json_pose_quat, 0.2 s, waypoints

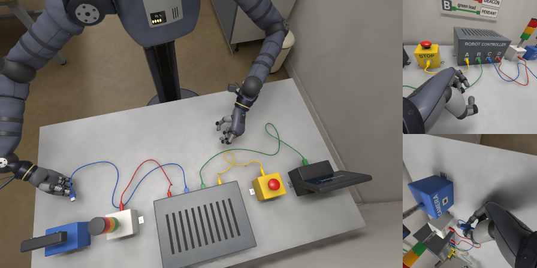R 483 -535 71, 64 77 3, 17 -11 -98, 2, tips 16 34 125, 16 58 126, 6 44 66, -10 42 59, -21 41 53. L 500 41 78, -12 -68 -72, -99 17 0, 14, tips 17 -27 106, 17 -68 108, 6 -44 74, -10 -40 66, -21 -40 59. Base. Camera 743 -164 826, -34 18 -92, 42 91 2
{"right": {"position": [0.483, -0.535, 0.071], "rotation": [0.646, -0.676, 0.170, -0.312], "gripper": 0.002, "thumb": [0.016, 0.034, 0.125], "index": [0.016, 0.058, 0.126], "middle": [0.006, 0.044, 0.066], "ring": [-0.010, 0.042, 0.059], "little": [-0.021, 0.041, 0.053]}, "left": {"position": [0.500, 0.041, 0.078], "rotation": [0.286, 0.598, -0.710, 0.240], "gripper": 0.014, "thumb": [0.017, -0.027, 0.106], "index": [0.017, -0.068, 0.108], "middle": [0.006, -0.044, 0.074], "ring": [-0.010, -0.040, 0.066], "little": [-0.021, -0.040, 0.059]}, "base": [0.000, 0.000, 0.000]}

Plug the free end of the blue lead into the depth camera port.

{"right": {"position": [0.511, -0.560, 0.055], "rotation": [0.639, -0.635, 0.311, -0.303], "gripper": 0.000, "thumb": [0.016, 0.040, 0.122], "index": [0.017, 0.052, 0.123], "ring": [-0.010, 0.041, 0.059], "little": [-0.021, 0.040, 0.053]}, "left": {"rotation": [0.285, 0.599, -0.709, 0.240], "middle": [0.006, -0.043, 0.074], "ring": [-0.010, -0.041, 0.068]}}
